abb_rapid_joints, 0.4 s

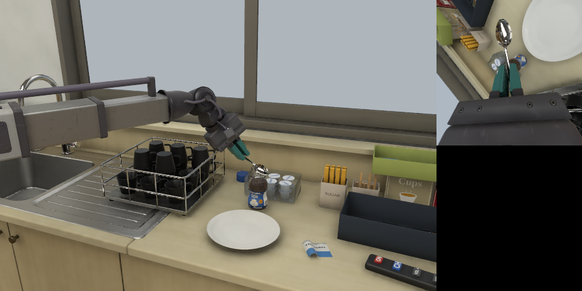R joints 33 135 135 -20 -59 -76, 664 -460 212, 28 -52 -80, -67 49 -55, 7. Torso joints 699. Camera -232 -790 565, 86 38 -33, 40 -92 -2
MoveAbsJ [32.9,135.3,135.3,-19.8,-58.8,-76.5], vmax, fine, tool0;
g_MoveTo 6.9;
Set_torso [699.3];

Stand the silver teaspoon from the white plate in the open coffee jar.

MoveAbsJ [33.2,139.0,139.0,-12.9,-50.7,-51.1], vmax, fine, tool0;
g_MoveTo 0.4;
